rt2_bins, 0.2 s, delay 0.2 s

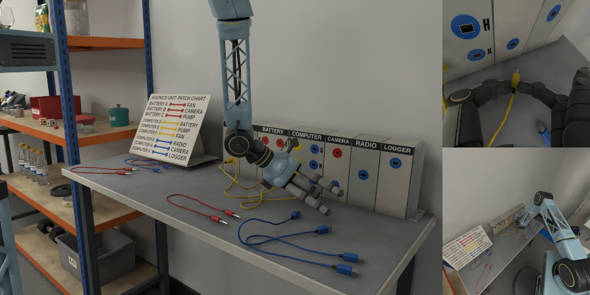R 520 -660 34, 32 -71 -63, -83 -53 17, 6, tips 0 -18 158, 30 114 166, 0 11 160, -30 115 164. Base. Camera -469 -713 412, 92 31 -24, 32 -95 -1

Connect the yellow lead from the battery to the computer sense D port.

0 128 128 128 128 128 128 255 128 129 128 128 126 130 128 126 127 128 125 130 128 128 128
